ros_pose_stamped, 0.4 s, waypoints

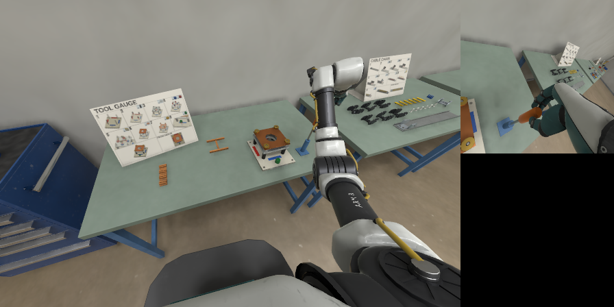R 566 -539 1118, 0 0 -100, 67 -74 0, 16, tips 15 32 124, 23 63 125, 5 63 125, -10 43 56, -22 42 50. Base. Head -12 48. Camera 75 -22 1502, 64 -14 -75, -21 -98 0
pose: {position: {x: 0.5658, y: -0.5391, z: 1.1180}, orientation: {x: 0.932, y: 0.361, z: 0.000, w: 0.002}}
gripper: {position: 0.0162}
thumb: {thumb_x: 0.0153, thumb_y: 0.0319, thumb_z: 0.1240}
index: {index_x: 0.0234, index_y: 0.0631, index_z: 0.1249}
middle: {middle_x: 0.0054, middle_y: 0.0632, middle_z: 0.1245}
ring: {ring_x: -0.0100, ring_y: 0.0426, ring_z: 0.0559}
little: {little_x: -0.0218, little_y: 0.0420, little_z: 0.0504}
base: {forward: 0.0000, left: 0.0000, turn_left: 0.000}
head: {pan: -0.210, tilt: 0.838}

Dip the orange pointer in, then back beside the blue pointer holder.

pose: {position: {x: 0.5664, y: -0.5393, z: 1.1109}, orientation: {x: 0.932, y: 0.361, z: 0.000, w: 0.002}}
gripper: {position: 0.0017}
thumb: {thumb_x: 0.0164, thumb_y: 0.0433, thumb_z: 0.1201}
index: {index_x: 0.0227, index_y: 0.0575, index_z: 0.1239}
middle: {middle_x: 0.0058, middle_y: 0.0571, middle_z: 0.1223}
ring: {ring_x: -0.0102, ring_y: 0.0428, ring_z: 0.0557}
little: {little_x: -0.0214, little_y: 0.0420, little_z: 0.0504}
base: {forward: 0.0008, left: 0.0000, turn_left: 0.000}
